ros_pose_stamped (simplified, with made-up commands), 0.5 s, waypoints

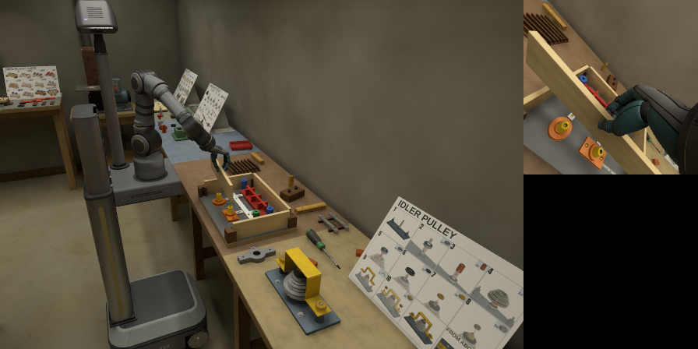R 301 -283 193, 0 0 -100, 100 1 0, 7, tips 14 29 105, 18 49 106, 3 47 105. Base. Camera -86 -1513 765, 38 82 -42, 91 -41 2
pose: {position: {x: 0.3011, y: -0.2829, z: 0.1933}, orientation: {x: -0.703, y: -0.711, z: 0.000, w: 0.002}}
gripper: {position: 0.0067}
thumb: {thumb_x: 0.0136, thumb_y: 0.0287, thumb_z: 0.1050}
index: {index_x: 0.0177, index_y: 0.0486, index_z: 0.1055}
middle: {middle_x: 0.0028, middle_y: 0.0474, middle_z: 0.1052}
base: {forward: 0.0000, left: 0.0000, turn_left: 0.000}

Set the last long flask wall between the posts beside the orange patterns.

pose: {position: {x: 0.2556, y: -0.3410, z: 0.1808}, orientation: {x: -0.704, y: -0.710, z: 0.001, w: 0.001}}
gripper: {position: 0.0000}
thumb: {thumb_x: 0.0133, thumb_y: 0.0437, thumb_z: 0.1000}
index: {index_x: 0.0171, index_y: 0.0394, index_z: 0.1023}
middle: {middle_x: 0.0035, middle_y: 0.0405, middle_z: 0.1019}
